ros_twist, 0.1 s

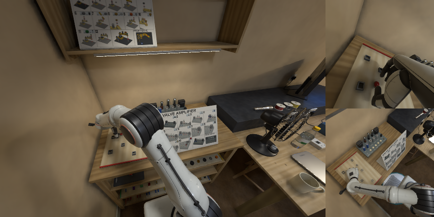R 674 305 856, 0 0 -100, 93 -37 0, 20, tips 24 37 155, 24 96 157, 9 62 105, -14 57 94, -30 55 85. Base. Camera 25 135 1545, 77 -21 -61, -27 -96 0

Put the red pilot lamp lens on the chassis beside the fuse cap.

twist: {linear: {x: -0.003, y: -0.006, z: -0.025}, angular: {x: 0.08, y: -0.01, z: -0.09}}
gripper: {position: 0.020}
thumb: {thumb_x: 0.000, thumb_y: 0.000, thumb_z: 0.000}
index: {index_x: 0.000, index_y: 0.000, index_z: 0.000}
middle: {middle_x: 0.000, middle_y: 0.000, middle_z: 0.000}
ring: {ring_x: 0.000, ring_y: 0.000, ring_z: 0.000}
little: {little_x: 0.000, little_y: 0.000, little_z: 0.000}
cmd_vel: {linear: {x: 0.000, y: 0.000}, angular: {z: 0.00}}
